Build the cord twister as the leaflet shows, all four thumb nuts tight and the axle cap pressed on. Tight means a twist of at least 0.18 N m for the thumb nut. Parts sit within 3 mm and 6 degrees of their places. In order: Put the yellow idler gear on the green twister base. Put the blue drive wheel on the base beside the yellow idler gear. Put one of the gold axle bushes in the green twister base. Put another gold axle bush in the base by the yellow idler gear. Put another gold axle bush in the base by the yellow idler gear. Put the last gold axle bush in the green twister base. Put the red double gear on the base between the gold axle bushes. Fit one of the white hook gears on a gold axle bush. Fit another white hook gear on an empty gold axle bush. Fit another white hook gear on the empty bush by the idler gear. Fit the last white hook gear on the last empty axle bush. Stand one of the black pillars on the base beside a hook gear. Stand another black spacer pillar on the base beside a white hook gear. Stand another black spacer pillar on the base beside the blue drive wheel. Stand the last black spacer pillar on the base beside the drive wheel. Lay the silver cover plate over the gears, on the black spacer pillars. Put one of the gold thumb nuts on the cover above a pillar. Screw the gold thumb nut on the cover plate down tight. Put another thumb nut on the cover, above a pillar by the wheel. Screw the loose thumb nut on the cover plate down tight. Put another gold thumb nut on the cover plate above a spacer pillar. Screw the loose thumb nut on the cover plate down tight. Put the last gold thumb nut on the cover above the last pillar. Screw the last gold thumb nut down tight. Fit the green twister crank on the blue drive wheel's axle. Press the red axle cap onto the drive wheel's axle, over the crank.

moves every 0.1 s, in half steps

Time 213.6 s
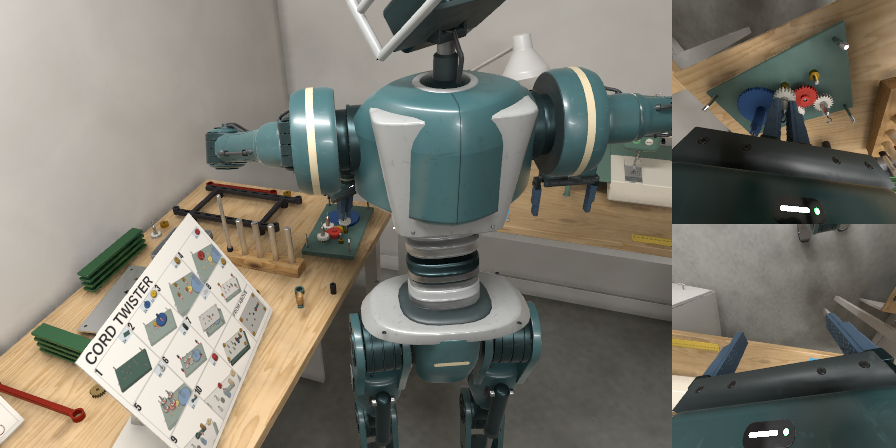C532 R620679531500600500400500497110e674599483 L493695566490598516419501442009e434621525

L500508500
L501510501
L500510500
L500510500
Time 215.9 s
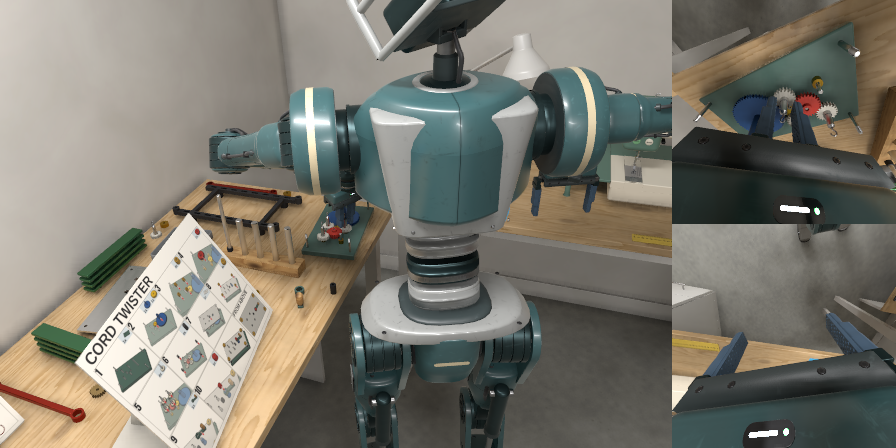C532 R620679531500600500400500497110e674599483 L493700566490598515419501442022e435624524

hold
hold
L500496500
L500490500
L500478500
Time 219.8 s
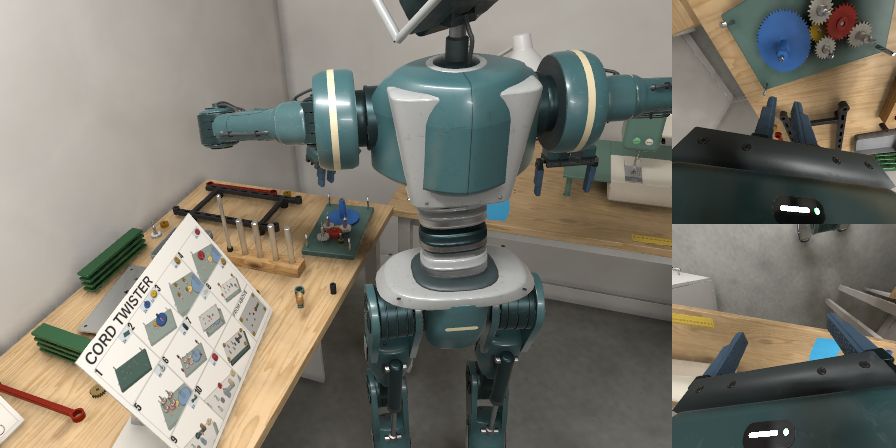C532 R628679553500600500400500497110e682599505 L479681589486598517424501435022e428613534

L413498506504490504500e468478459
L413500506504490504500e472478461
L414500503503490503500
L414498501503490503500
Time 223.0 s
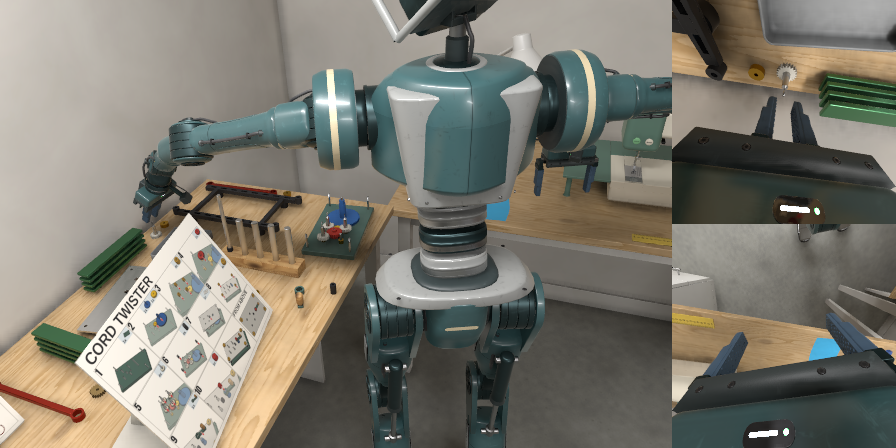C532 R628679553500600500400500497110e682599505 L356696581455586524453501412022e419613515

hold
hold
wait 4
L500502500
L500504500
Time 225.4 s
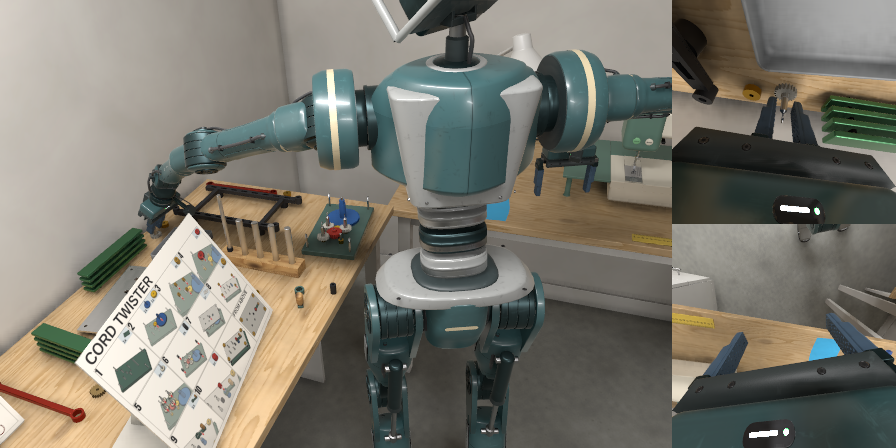C532 R628679553500600500400500497110e682599505 L356706582455586524453501411022e423620521

L500506500
L500504500
hold
hold
L500500500500500500496
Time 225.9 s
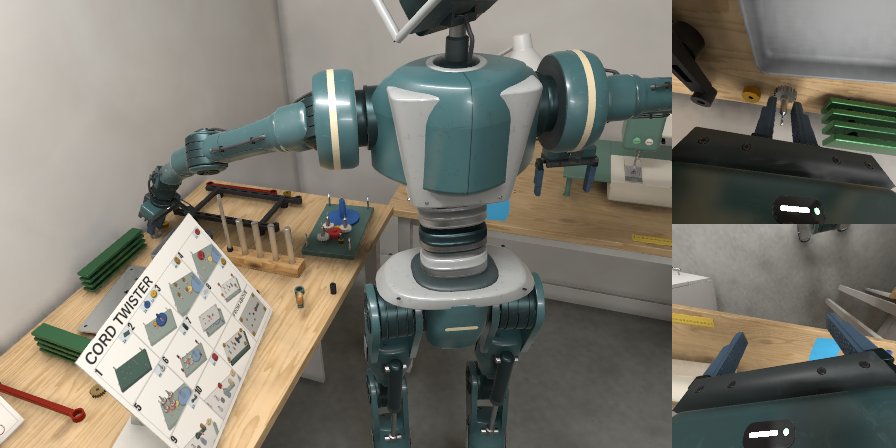C532 R628679553500600500400500497110e682599505 L356707582455586524453501411022e423621521

hold
L500500500500500500496
hold
L500500500500500500497
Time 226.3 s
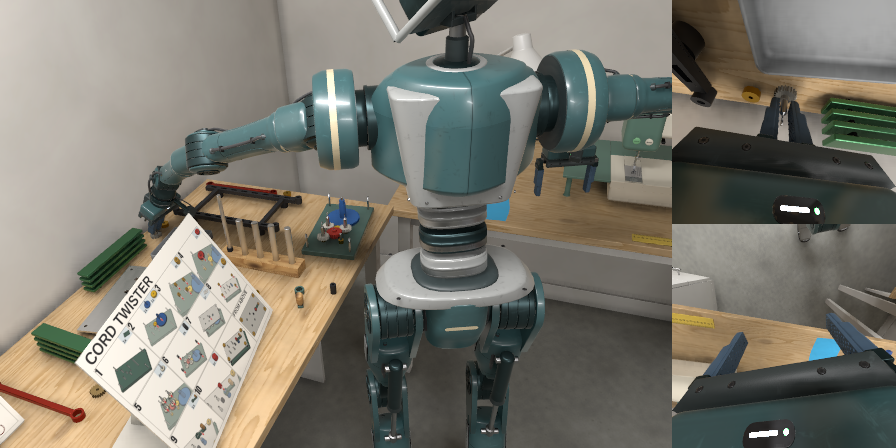C532 R628679553500600500400500497110e682599505 L356707582455586524453501411014e423621521

hold
L500500500500500500497
hold
hold
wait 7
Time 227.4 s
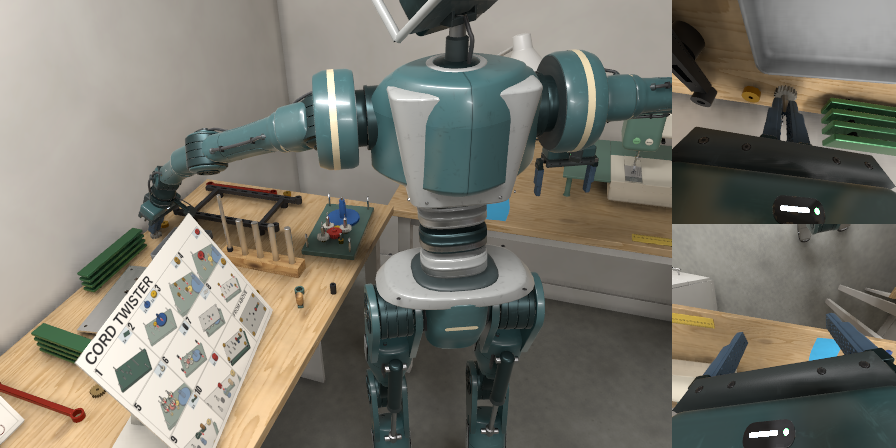C532 R628679553500600500400500497110e682599505 L356707582455586524453501411009e423621521

L500494500
L500484500
L500472500
L500462500
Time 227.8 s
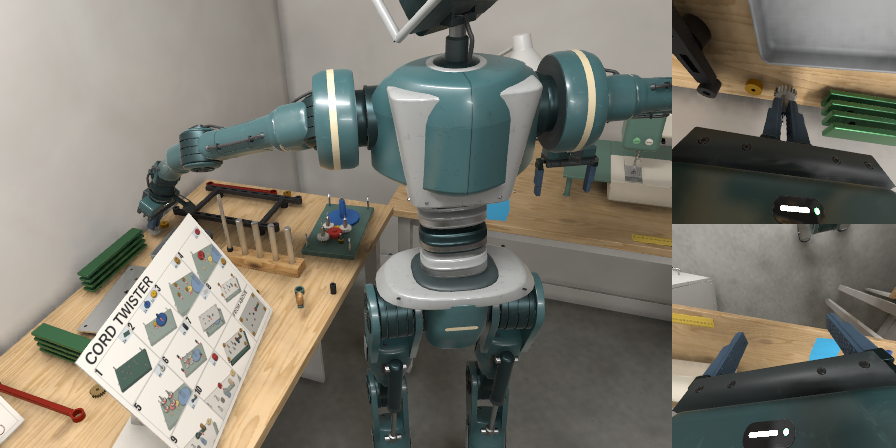C532 R628679553500600500400500497110e682599505 L356702582455586524453501411009e422618519

L500448500
L504436502
L514430503
L529428508499502496500
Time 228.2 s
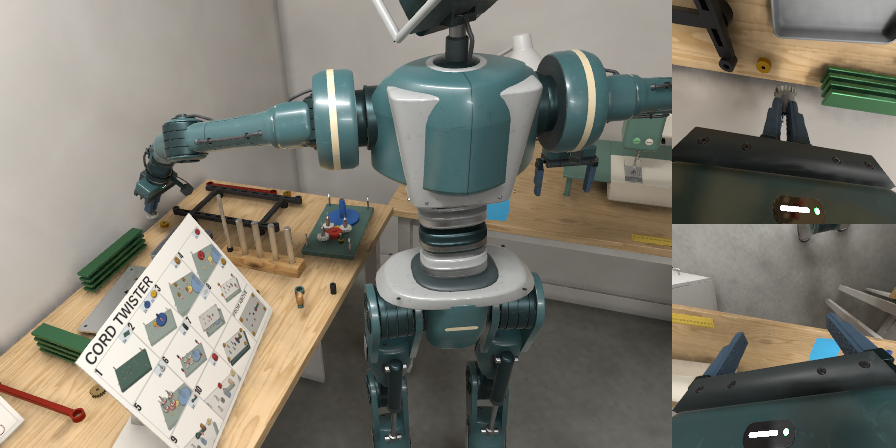C532 R628679553500600500400500497110e682599505 L358688583456586524453501412009e417609512

L550440513497504494500
L567456520496504493500
L577474524495504491500
L582486528495504491500
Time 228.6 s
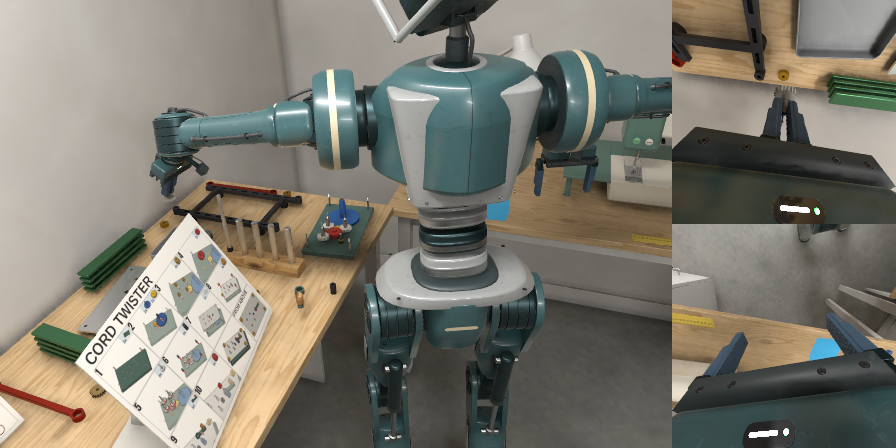C532 R628679553500600500400500497110e682599505 L373680587461589523451501413009e415604508

L585490530495504491500
L584492532495506491500e503494519
L584492526495506491500
L587490518496504493500
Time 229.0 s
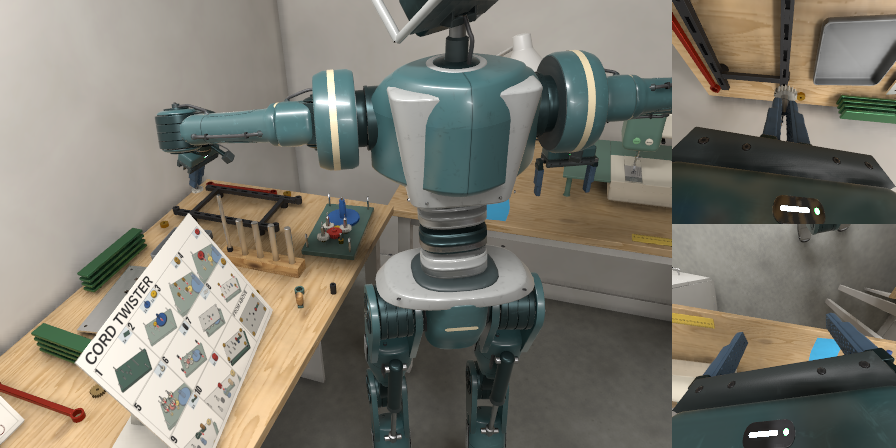C532 R628679553500600500400500497110e682599505 L392677593468592521447500415009e416603511

L590492507496504493500
L589494497497504494500
L586498484497504494500
L580500472
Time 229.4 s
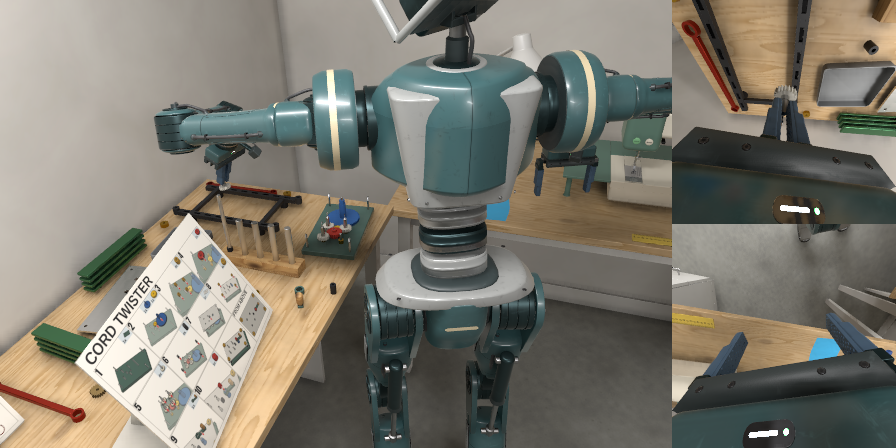C532 R628679553500600500400500497110e682599505 L409676592471594520445501416009e415603510

L579502468497502497500
L579502465497502497500
L581502464497502497500
L581502464497502497500
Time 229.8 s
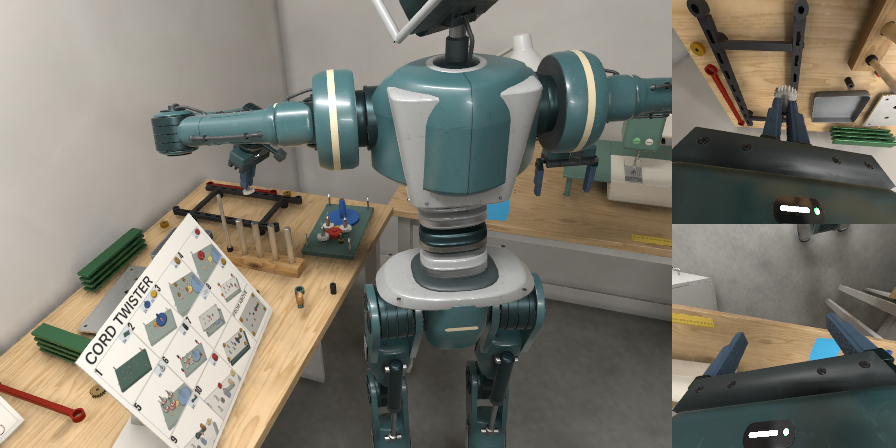C532 R628679553500600500400500497110e682599505 L429677583473595519444500417009e415603508

L579502465499504496500
L578502464
L578502461497502497500
L577502462497502497500e505502517
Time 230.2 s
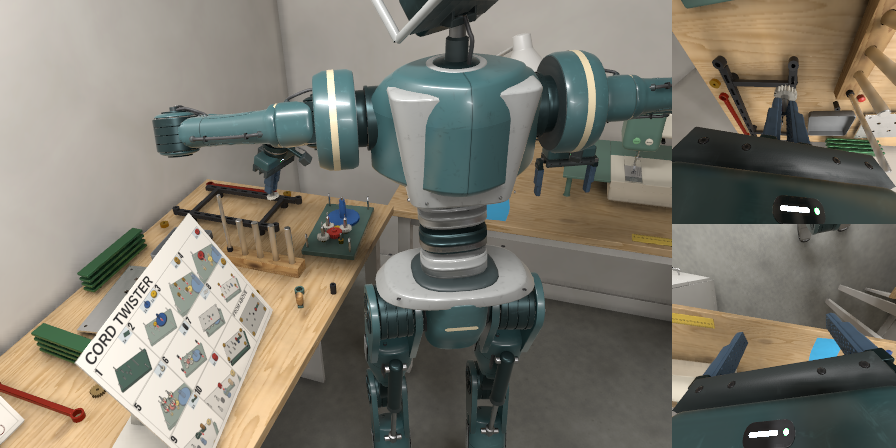C532 R628679553500600500400500497110e682599505 L447677575476595518442501418009e415604508

L578502464497502497500
L578502466497504497500
L581504464
L582504465497502497500
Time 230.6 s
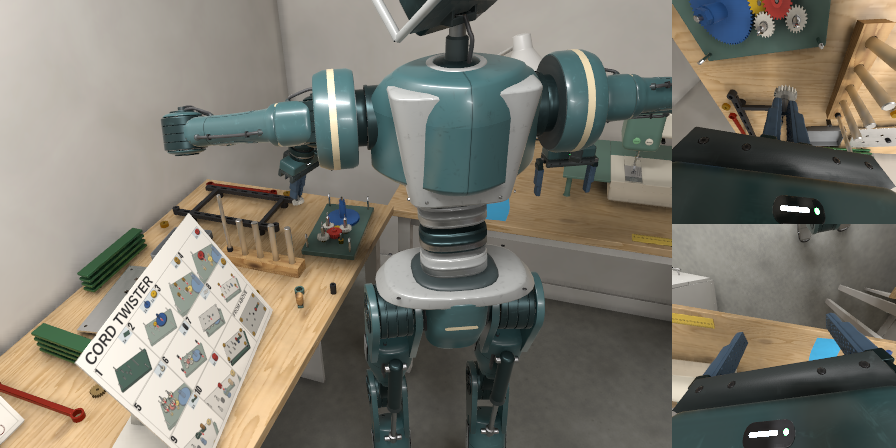C532 R628679553500600500400500497110e682598505 L465677567478596517440501420009e417606514

L581502467497502497500
L576502465499502499500e522520548
L569506469500502500500e528524551
L563512474503502503500e532532552
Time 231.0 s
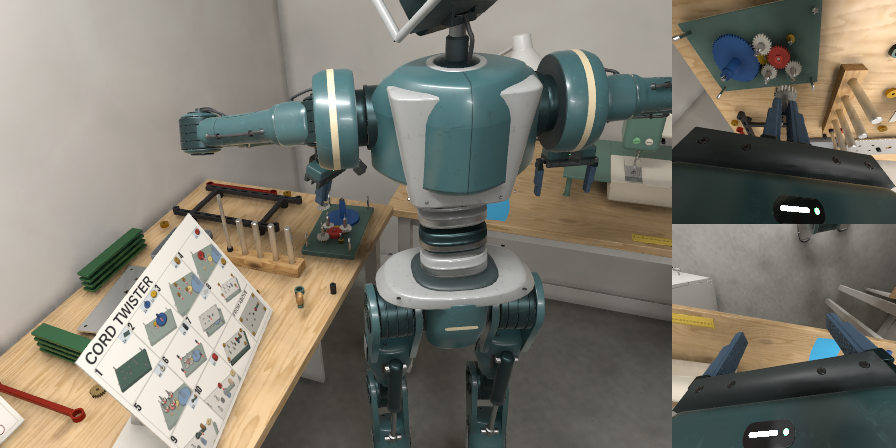C532 R628679553500600500400500497110e682598505 L481679560478596518439501420009e422611524

L552524480507502507500
L540532482509502513500
L526536484511502515500
L515534489511500515500
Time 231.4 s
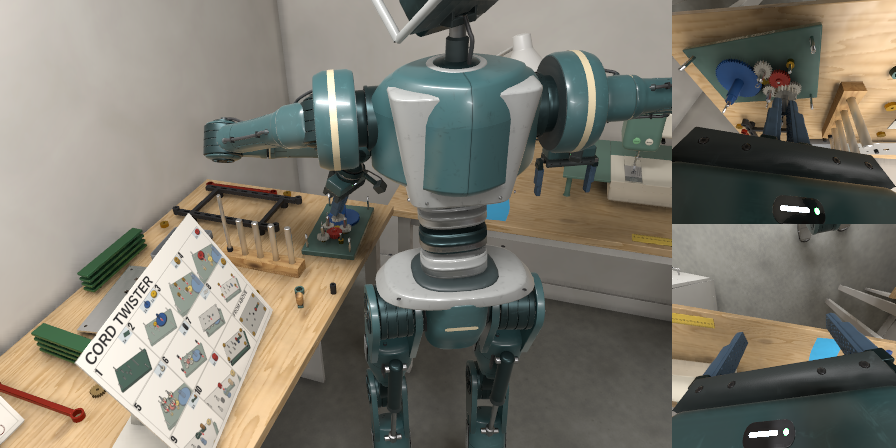C532 R628679553500600500400500497110e682599505 L489686556469592525438501421009e430621534

L507532493509500513500
L504526496509500510500
L503520497508500509500
L503516497505500506500
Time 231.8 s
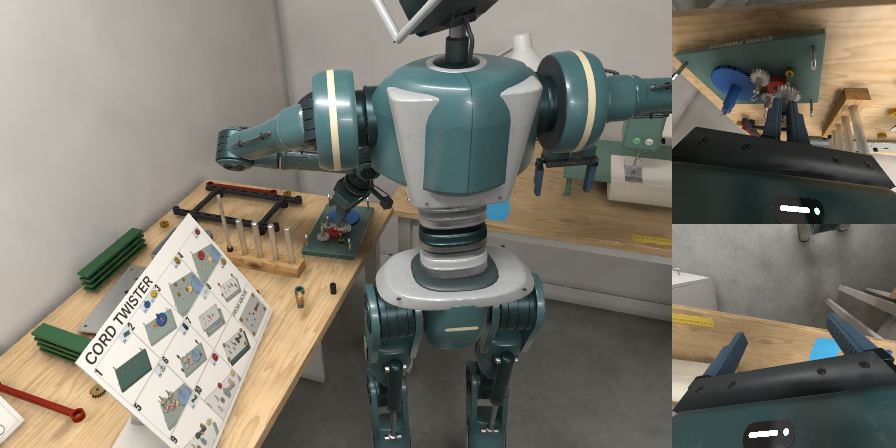C532 R628679553500600500400500497110e682599505 L490691555462587531438501421009e436628537

L501510499504502504500
L500506500501500504500
hold
L501502499500500500500
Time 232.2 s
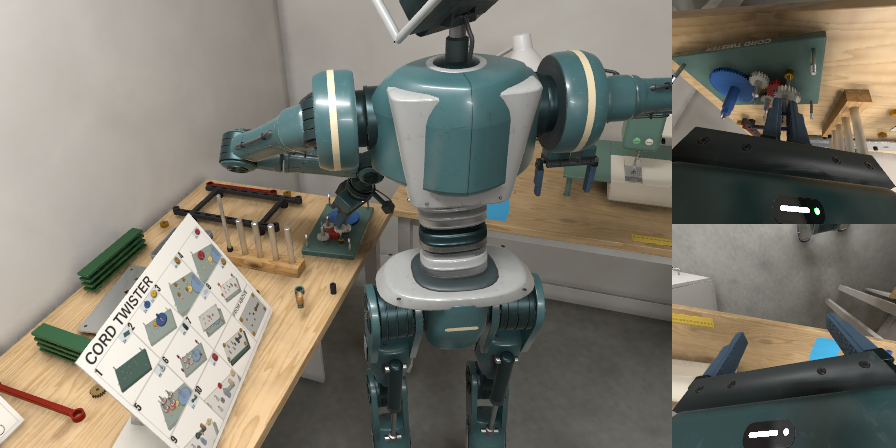C532 R628679553500600500400500497110e682599505 L490692555460586532438500421009e438629538

L500500500
hold
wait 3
L501502499
L501506499
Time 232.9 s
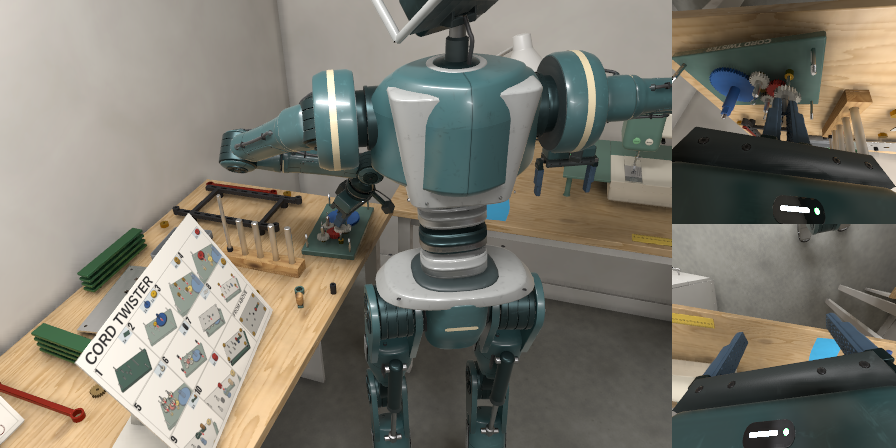C532 R628679553500600500400500497110e682599505 L490692555461586532438501421009e438629537

L500508497
L500506497
L500506500
L500506500
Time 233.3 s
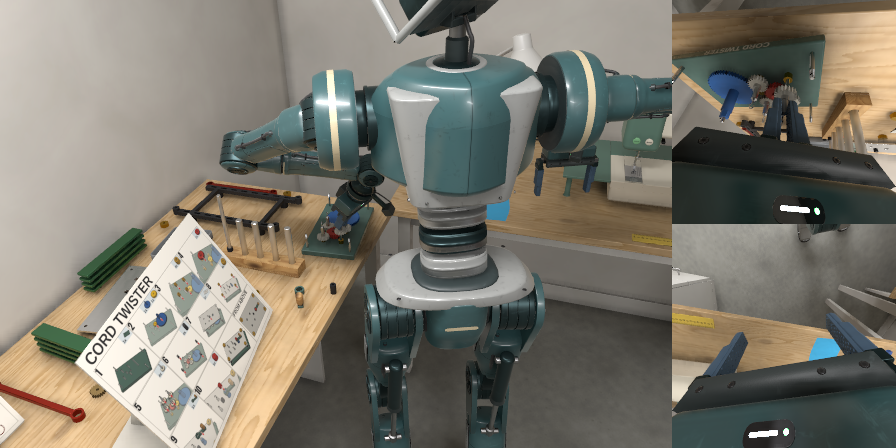C532 R628679553500600500400500497110e682599505 L490694555461586532438501421009e438630537

L500506500e504498504
L501506499
L500506500
L500508500
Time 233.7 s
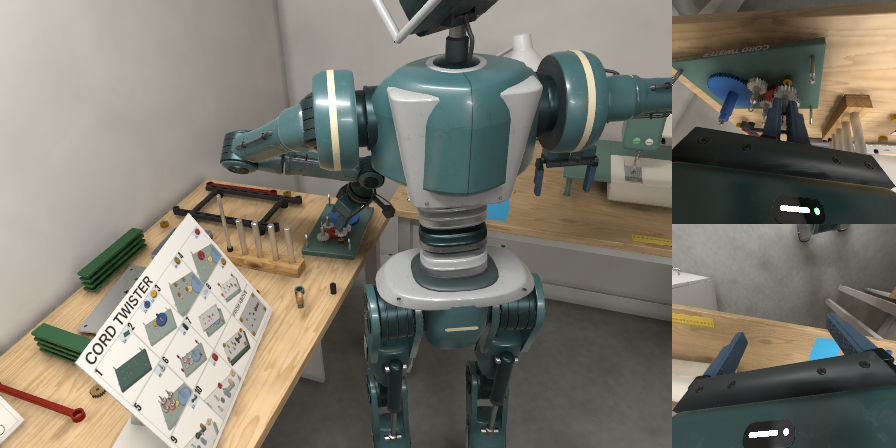C532 R628679553500600500400500497110e682599505 L490695555461586532438501421009e438630538

L500512500500498500500
L500500500500500500500
L499500499
hold
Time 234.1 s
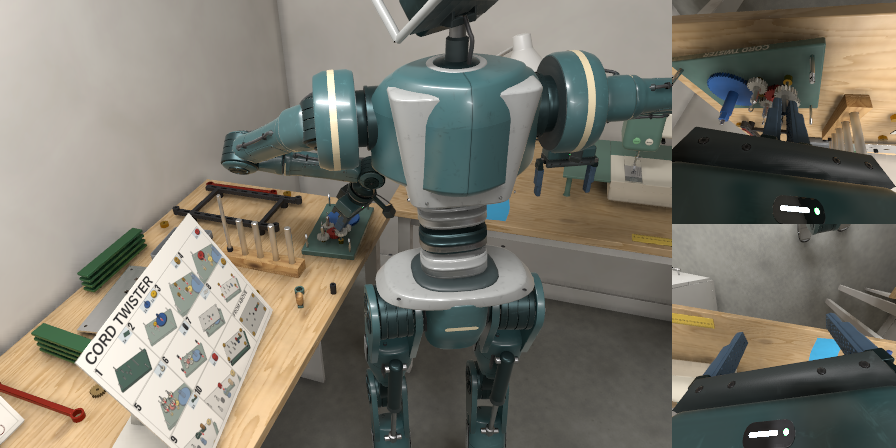C532 R628679553500600500400500497110e682599505 L490695555460586532438501421009e438631538

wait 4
L500502500
L499504499
L499506499
L500508500
L500510500
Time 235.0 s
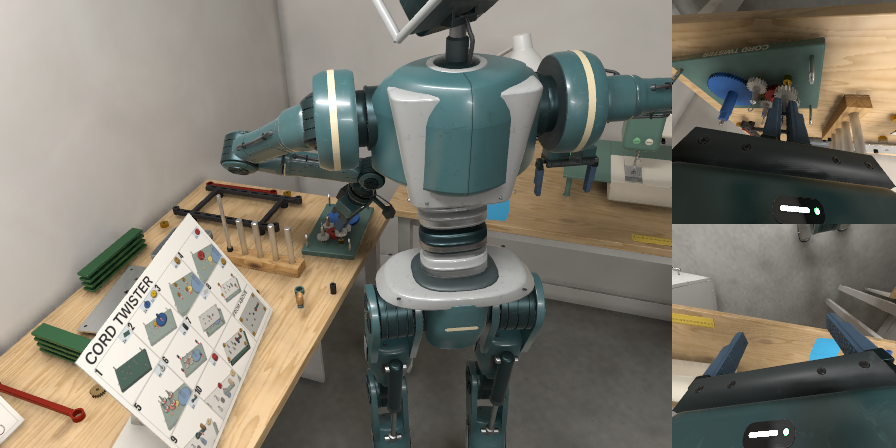C532 R628679553500600500400500497110e682599505 L490695554460586533438501421009e438631538

L500500500
hold
hold
hold
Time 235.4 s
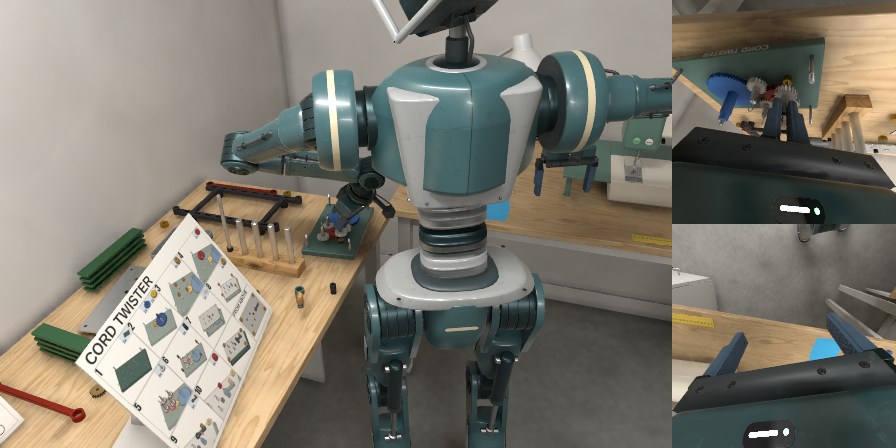C532 R628679553500600500400500497110e682599505 L490695554460586532438501421009e438631537

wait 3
L499500501
hold
L499502501
hold
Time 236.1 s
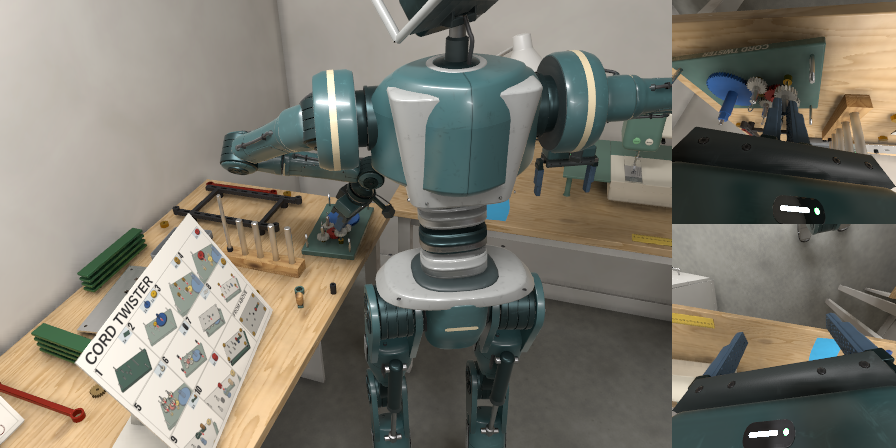C532 R628679553500600500400500497110e682599505 L490695555460586532438501421009e438630537

L499504499
L499506499
L500506500
L500506500
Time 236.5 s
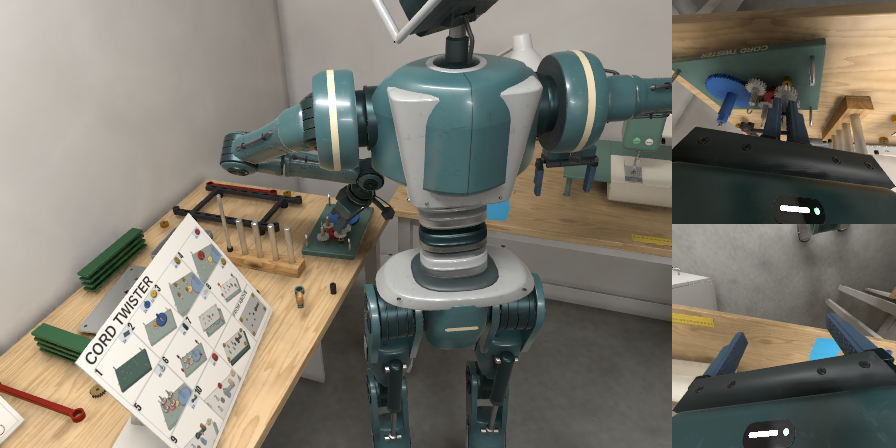C532 R628679553500600500400500497110e682599505 L490696555460586532438501421009e438631537

L500508500
L500508500
L500508500
L500508500
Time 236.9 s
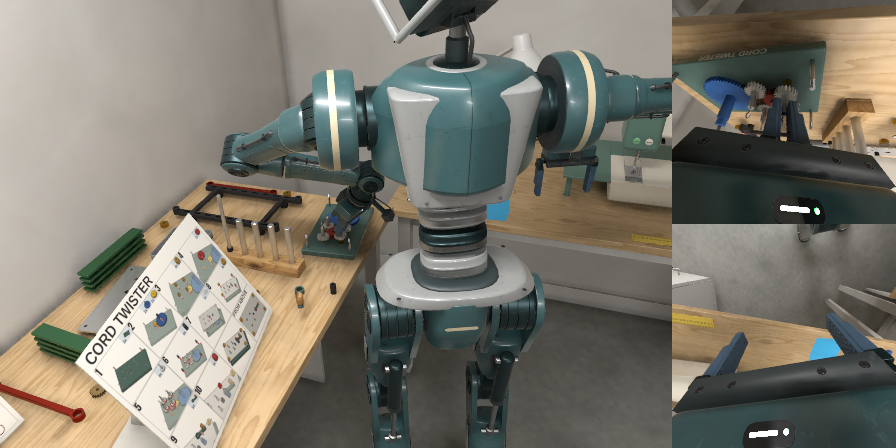C532 R628679553500600500400500497110e682599505 L490698555460586532438501421009e438631537

L500508500
L500506500
L499506499
L499508499
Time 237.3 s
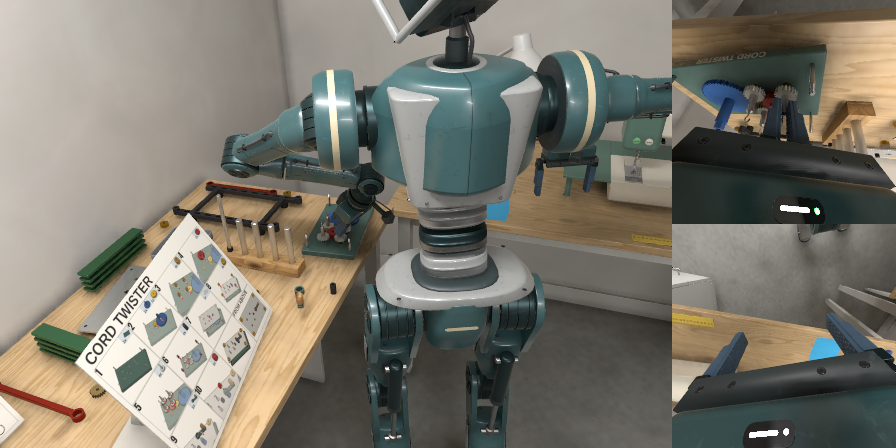C532 R628679553500600500400500497110e682599505 L490699555461586532438501421009e439632537

hold
hold
L500502500500498500514
hold
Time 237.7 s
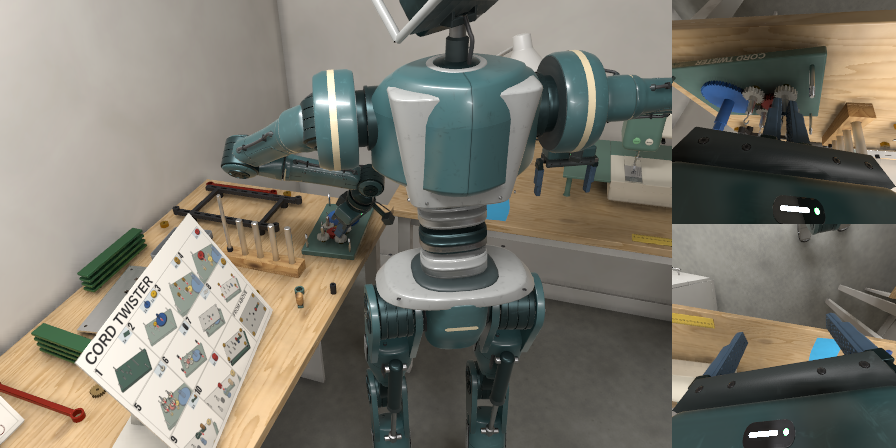C532 R628679553500600500400500497110e682599505 L490700555460586532439501421009e439632536

hold
L500500500
hold
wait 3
L500494500499502499500
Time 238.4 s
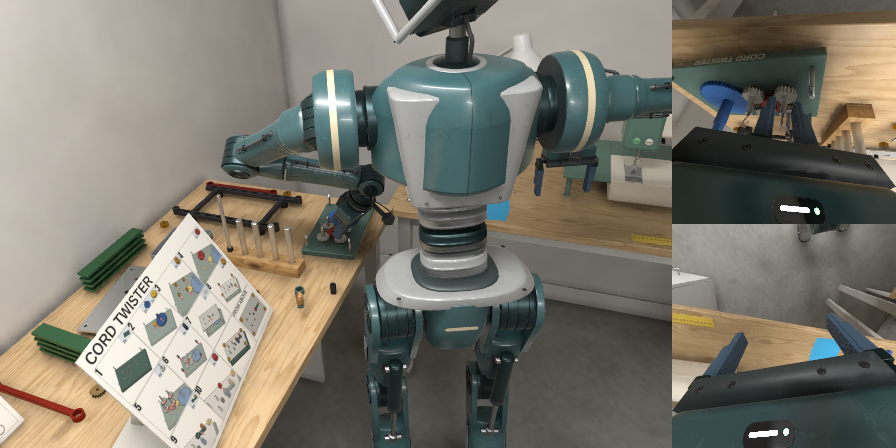C532 R628679553500600500400500497110e682599505 L490700554460586532439501421023e439633536

L501486499496502496500
L501474499493502493500
L503466497491502490500
L503468494489506485500
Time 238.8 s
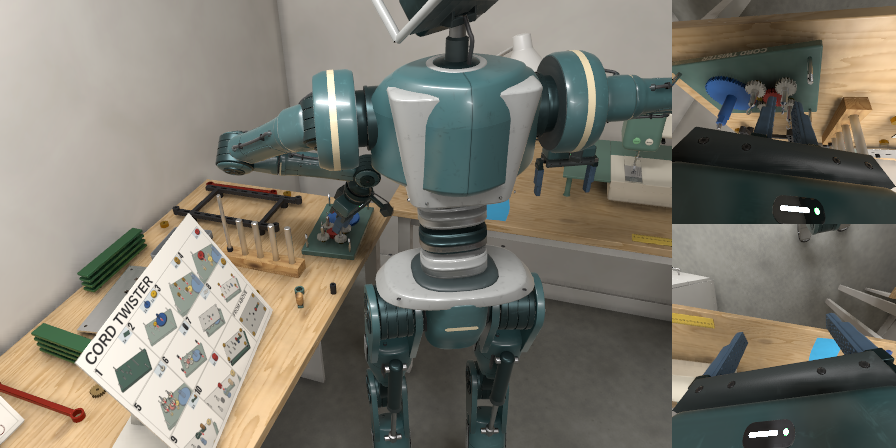C532 R628679553500600500400500497110e682599505 L490695554466589528437501422023e435629535

L503476492487512482500
L502484490484518482500
L500490489481522482500e468462477
L502494487481524482500e470462476
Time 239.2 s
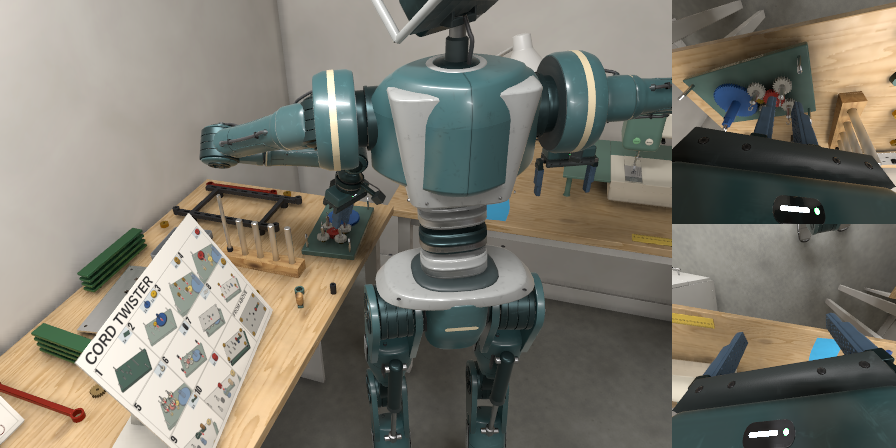C532 R628679553500600500400500497110e682599505 L490691552481596520428501431023e428621530

L502496487481524482500
L502498485481524485500
L499500482481526485500
L499502482479526486500
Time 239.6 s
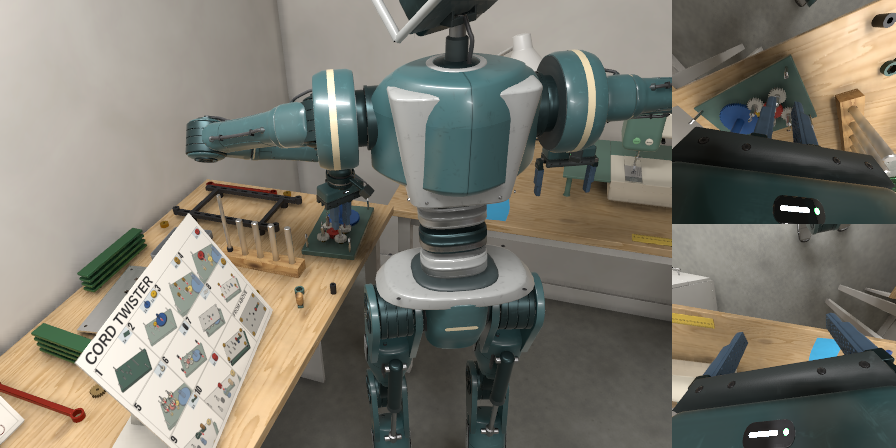C532 R628679553500600500400500497110e682599505 L491690548496600508416501446023e423615525

L498504480479526489500
L498504480479526489500
L497502479478526491500
L497500476479526492500
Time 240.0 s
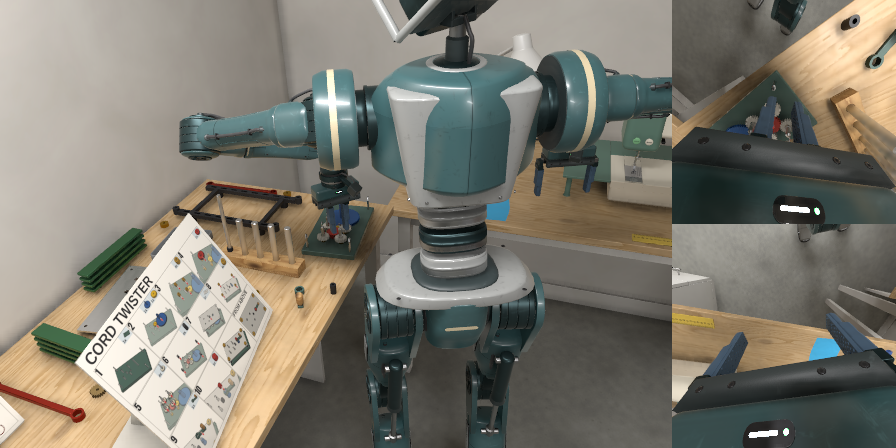C532 R628679553500600500400500497110e682599505 L490691544504600492407501463023e421613523

L498500472478528493500
L497502464478528493500
L496504460480528496500
L495506447482530498500
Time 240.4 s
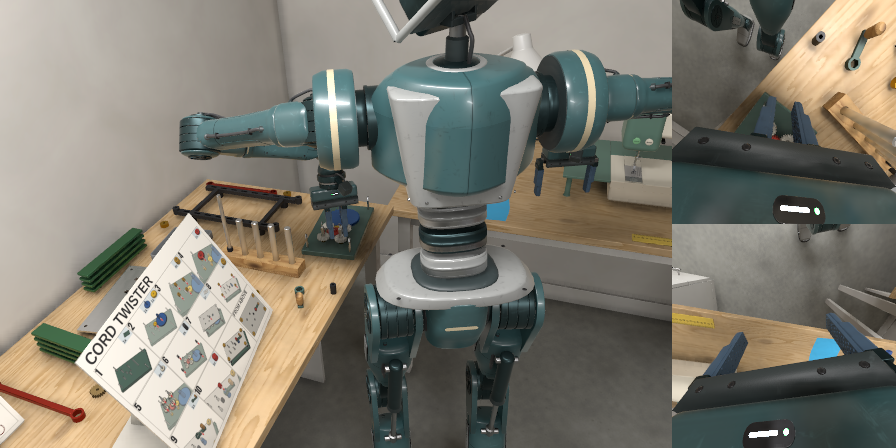C532 R628679553500600500400500497110e682599505 L490691536505597475401501484023e422613523

L496508436485532498500
L496508433486532499500e504506504
L496506436487530501500
L495508442489526502500
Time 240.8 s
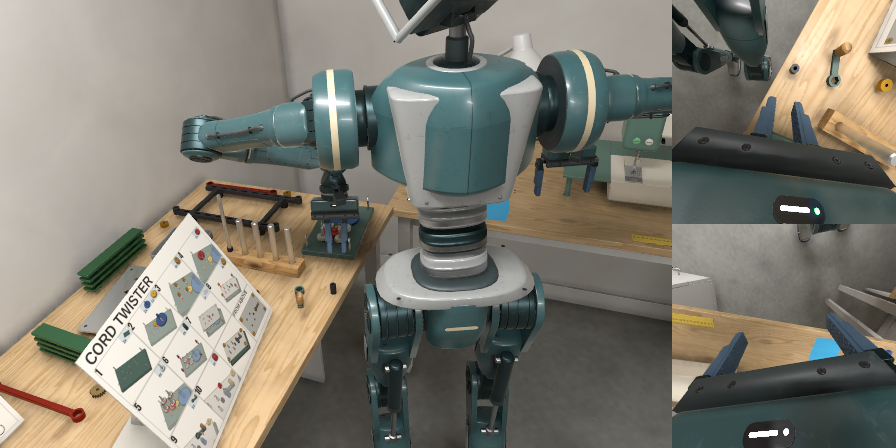C532 R628679553500600500400500497110e682599505 L489693522498593464400501508023e422615524

L492512444489522502500
L491518454493516501500
L490522463496510501500
L490522471
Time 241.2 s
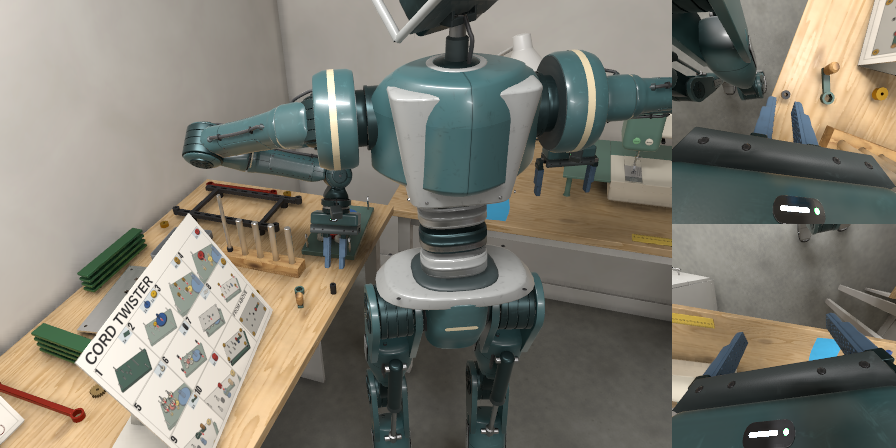C532 R628679553500600500400500497110e682599505 L487697512492591459402500521023e423618523

L491518481500502500500
L492514486
L495510491
L497506497
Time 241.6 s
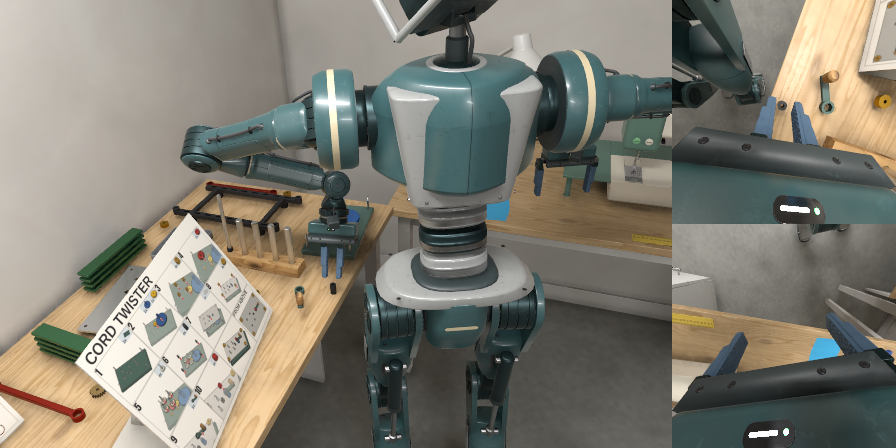C532 R628679553500600500400500497110e682599505 L485700508491591459402501522023e422619521

hold
hold
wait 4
L500502500500500500505
L500504500
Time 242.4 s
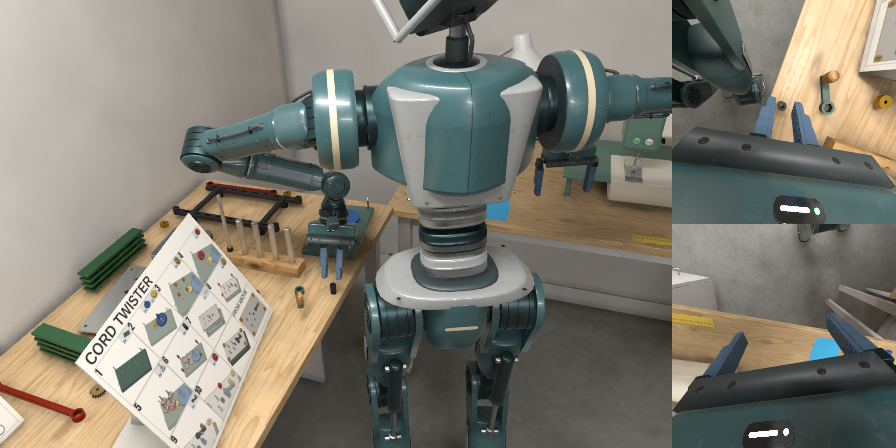C532 R628679553500600500400500497110e682599505 L485700508491591459402500522028e422619521

L500506500500500500497
L500508500
L501510499
L501512499
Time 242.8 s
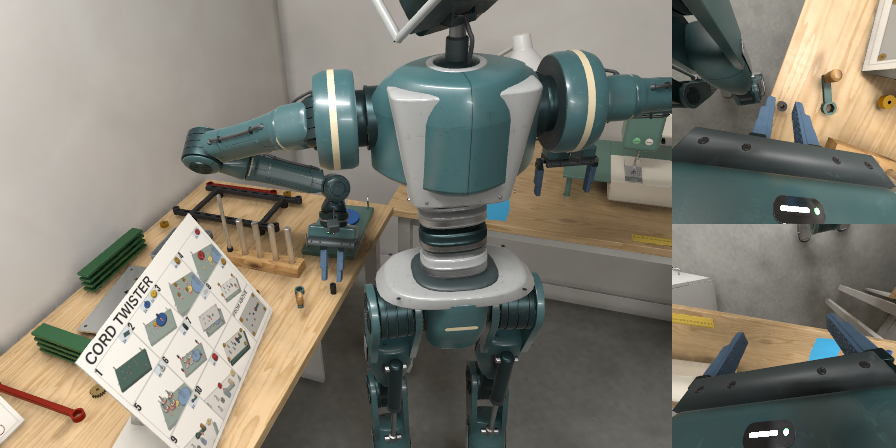C532 R628679553500600500400500497110e682599505 L485702508491591459402500522025e423620521

L500512500
L500512500
L500512500
L500512500
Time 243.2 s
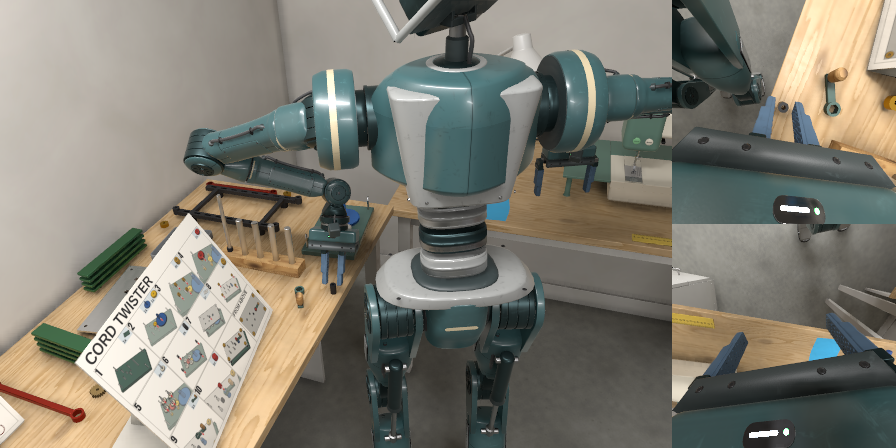C532 R628679553500600500400500497110e682599505 L485705508491591459402500521025e424621522

L500512500
L499510501
L499510501
L501512501
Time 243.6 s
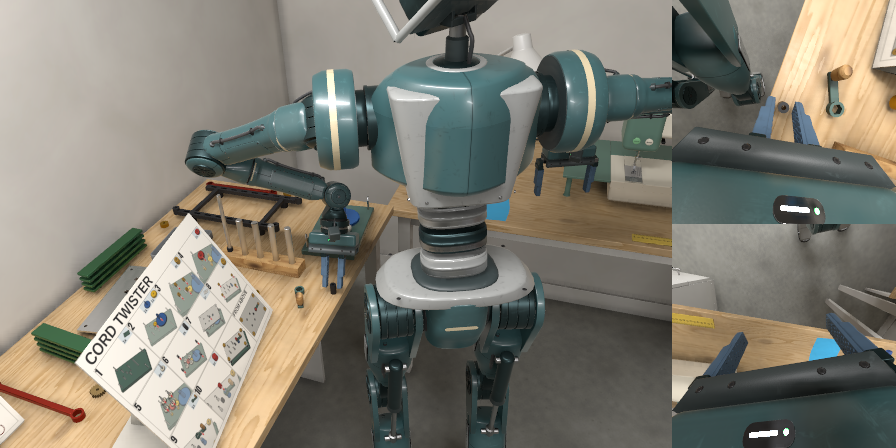C532 R628679553500600500400500497110e682599505 L485707509491591459402500522025e424622522

L500510500
L500508500
hold
hold
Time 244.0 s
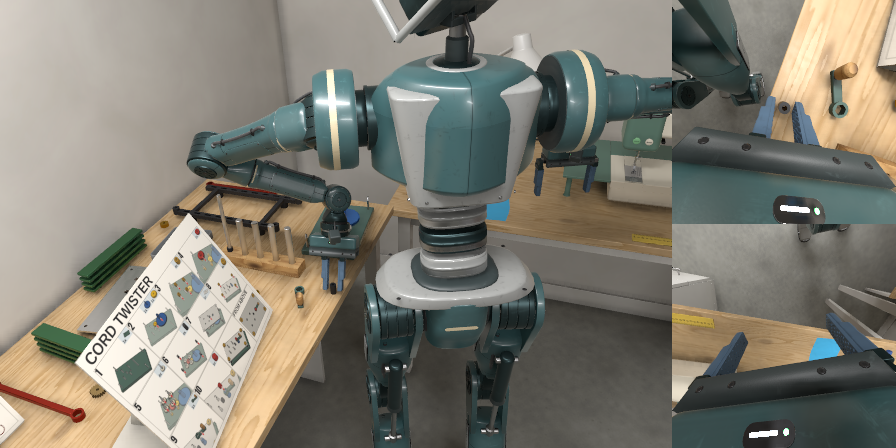C532 R628679553500600500400500497110e682599505 L485709509491591459402500522025e425623522

L500500500500500500497
hold
L500500500500500500497
hold
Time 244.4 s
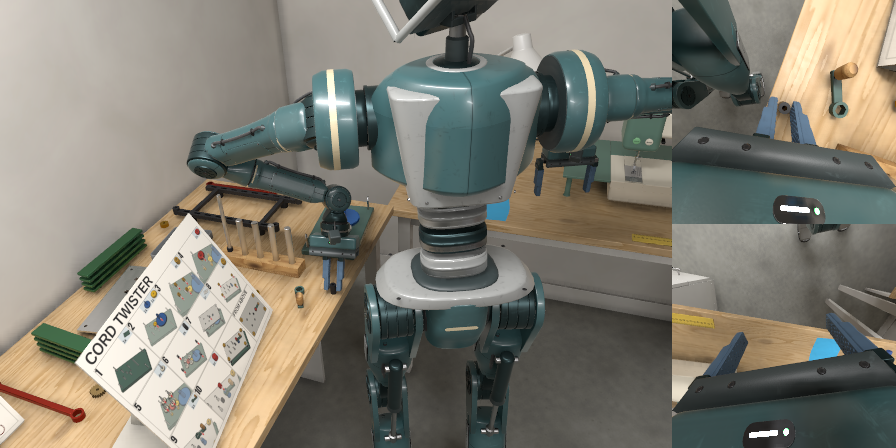C532 R628679553500600500400500497110e682599505 L485709509491591459402500522019e425623522

L500500500500500500497
hold
L500500500500500500497
hold
